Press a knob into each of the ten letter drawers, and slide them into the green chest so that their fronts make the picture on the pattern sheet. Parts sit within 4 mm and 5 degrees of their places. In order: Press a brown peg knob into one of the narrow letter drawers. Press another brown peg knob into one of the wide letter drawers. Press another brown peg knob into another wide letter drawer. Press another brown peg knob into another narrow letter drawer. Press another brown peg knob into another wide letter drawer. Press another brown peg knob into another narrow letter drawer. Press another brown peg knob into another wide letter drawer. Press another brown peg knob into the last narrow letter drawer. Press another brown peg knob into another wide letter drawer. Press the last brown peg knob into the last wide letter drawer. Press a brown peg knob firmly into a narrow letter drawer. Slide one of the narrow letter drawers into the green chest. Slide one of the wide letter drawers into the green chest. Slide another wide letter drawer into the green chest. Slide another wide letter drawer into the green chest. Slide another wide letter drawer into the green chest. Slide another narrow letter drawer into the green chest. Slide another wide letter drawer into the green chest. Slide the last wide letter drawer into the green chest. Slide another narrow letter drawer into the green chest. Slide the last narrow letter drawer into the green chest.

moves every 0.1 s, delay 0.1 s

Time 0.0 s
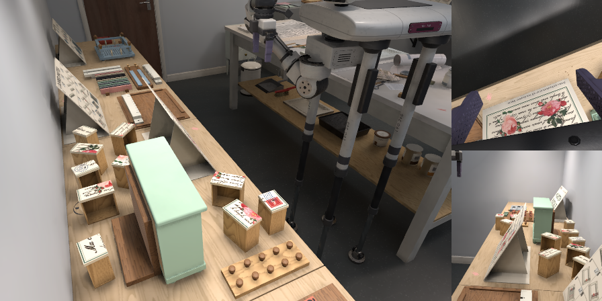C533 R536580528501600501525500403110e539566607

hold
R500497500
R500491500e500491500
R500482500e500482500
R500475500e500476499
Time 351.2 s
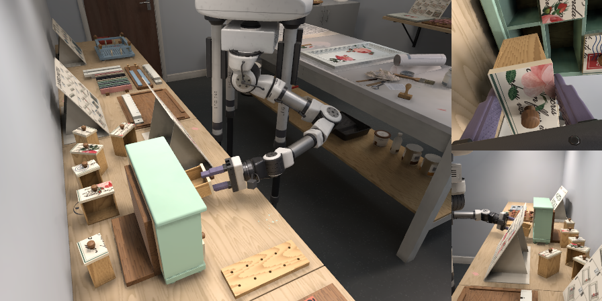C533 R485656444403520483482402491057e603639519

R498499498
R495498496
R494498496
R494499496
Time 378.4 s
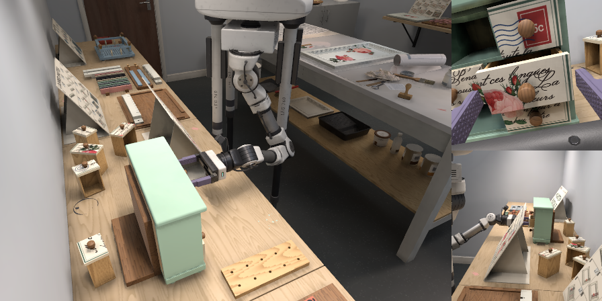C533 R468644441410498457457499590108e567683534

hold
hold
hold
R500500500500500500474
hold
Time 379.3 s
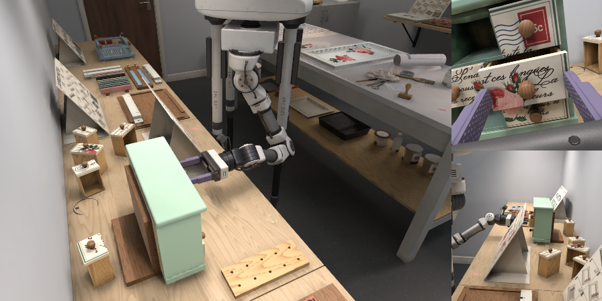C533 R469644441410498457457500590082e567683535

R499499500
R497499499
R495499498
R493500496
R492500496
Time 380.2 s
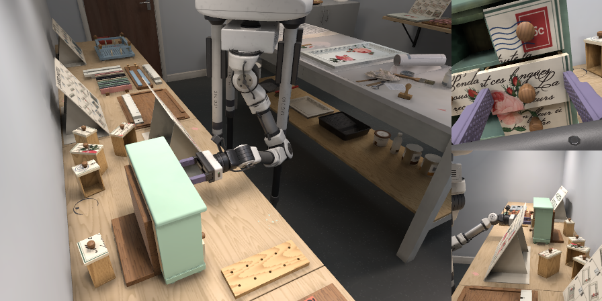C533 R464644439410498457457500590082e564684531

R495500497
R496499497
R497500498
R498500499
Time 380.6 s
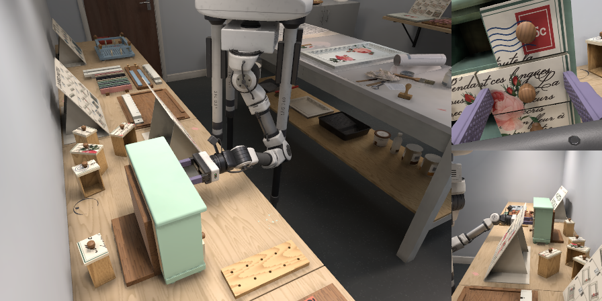C533 R462644438410498457457500590082e562685529

hold
hold
R502501501
R507501503e502500507
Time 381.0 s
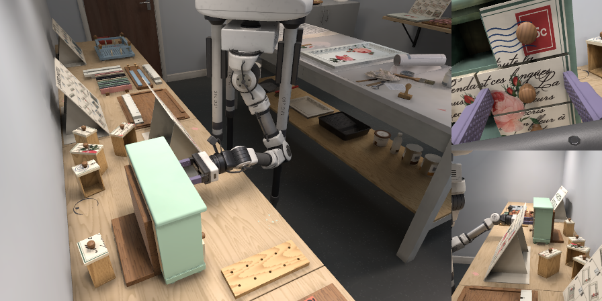C533 R461644438409498458458500591082e562685528

R515499507501501499500
R521495509503502499500
R521487509506505498500
R517480508510508496500
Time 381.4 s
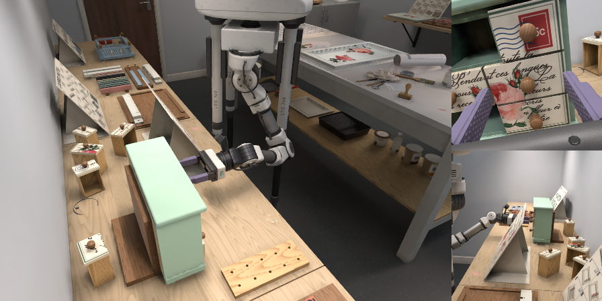C533 R468643441409500459459497591082e566683532

R512473506513510495500
R509469505515510495500
R507468506516509494500
R505469507516508493500
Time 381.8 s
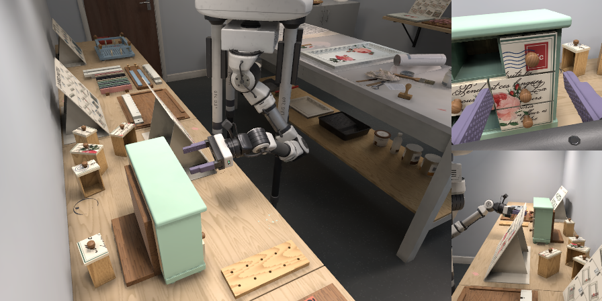C533 R473632443405514473471482594082e577673520

R501470507517506493500
R497471506517504493500
R494472506517501492500
R493473506517500491500
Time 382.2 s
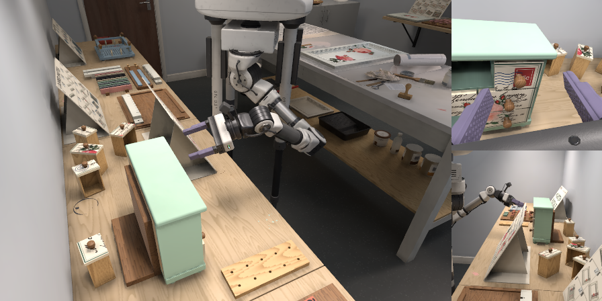C533 R473619446405529486475463589082e586654503

R490477507516498490500
R487481506516497489500
R484483506515495489500
R483483506515494489508
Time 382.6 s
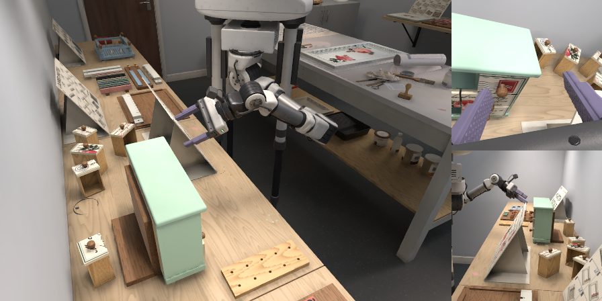C533 R468610448412546492465447578082e589633490

R481485506514493490500
R479487506514492490500
R478491506514492489500
R477493506513491489500
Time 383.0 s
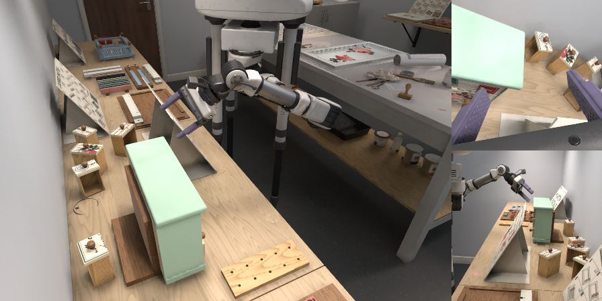C533 R460604451421560494449440562090e585612479

R475495506512490489500
R473496506512489489500
R472497505511488489500
R472499505510488489500
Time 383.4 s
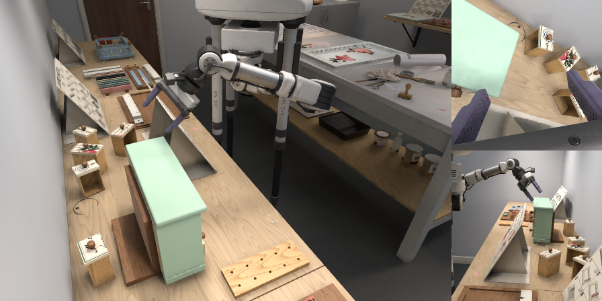C533 R450603454432573495432440542090e575593472

R471502504510488489500e462467487
R470504503510487489500
R469505502509486489500
R468505502508486490500
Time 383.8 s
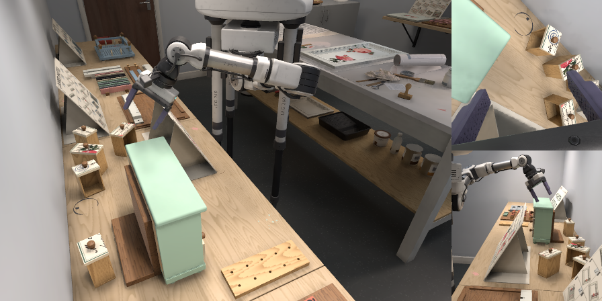C533 R438604455446584495417448520090e559578466

R467507502508486490500e451489489
R466509503507486490500e447498488
R466511504506485489500e446504489
R467511505506484489500e447501494
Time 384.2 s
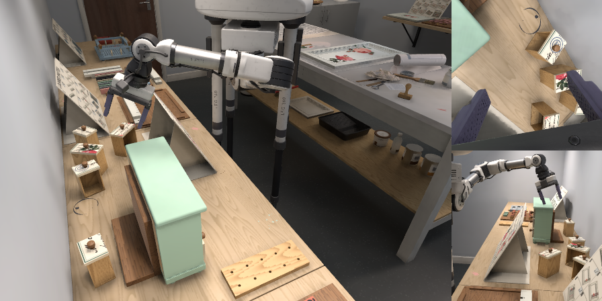C533 R424607456460592496408460497090e539572462

R467512505505484490500
R466513503504484490500e447500502
R465516502504484490500e444509502
R464520502504484490500
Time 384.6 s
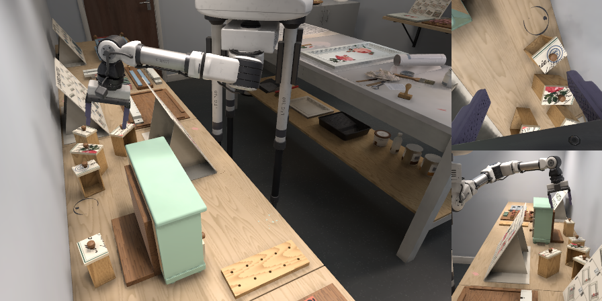C533 R410612458476597495407475473090e516572462

R464523502504484490500
R465525502503484490500
R465529501503484490500
R466533499502485491500
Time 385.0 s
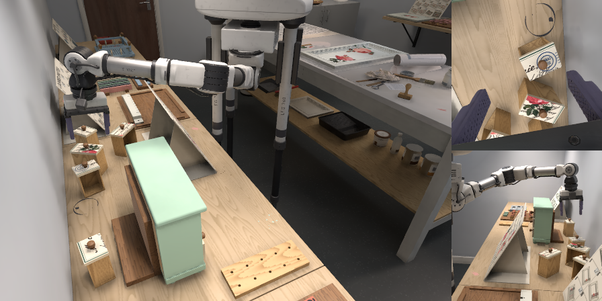C533 R396622459491600497413491451090e493576466

R474536499502489493500
R483537500501493496500
R492535500500496498500
R496530500500498499500
